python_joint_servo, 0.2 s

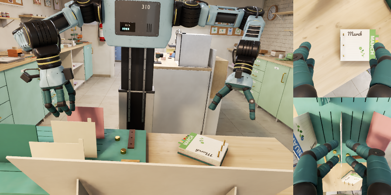R joints 53 42 -55 90 -108 93 39, 503 -196 194, -4 17 -98, -100 0 4, 12, tips 18 -14 131, 19 14 131, -19 15 131, -19 -14 131. L joints 67 92 -91 119 -99 44 -95, 426 348 180, 36 -23 -91, -54 -84 0, 112, tips 18 66 131, 19 -66 131, -19 -66 131, -19 66 131. Torso joints 834. Base. Camera 1062 40 441, -94 2 -33, 0 100 4
right.servo_j([0.927, 0.730, -0.958, 1.574, -1.880, 1.629, 0.685])
right.gripper.move(0.012)
right.move_thumb(0.018, -0.014, 0.131)
right.move_index(0.019, 0.014, 0.131)
right.move_middle(-0.019, 0.015, 0.131)
right.move_ring(-0.019, -0.014, 0.131)
left.servo_j([1.172, 1.610, -1.588, 2.084, -1.735, 0.765, -1.655])
left.gripper.move(0.112)
left.move_thumb(0.018, 0.066, 0.131)
left.move_index(0.019, -0.066, 0.131)
left.move_middle(-0.019, -0.066, 0.131)
left.move_ring(-0.019, 0.066, 0.131)
torso.move(0.834)
base.move(0.000, 0.000, 0.000)

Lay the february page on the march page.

right.servo_j([0.903, 0.729, -0.969, 1.565, -1.895, 1.598, 0.676])
right.gripper.move(0.013)
right.move_thumb(0.019, -0.014, 0.131)
right.move_middle(-0.019, 0.014, 0.131)
right.move_ring(-0.019, -0.013, 0.131)
left.move_thumb(0.018, 0.066, 0.132)
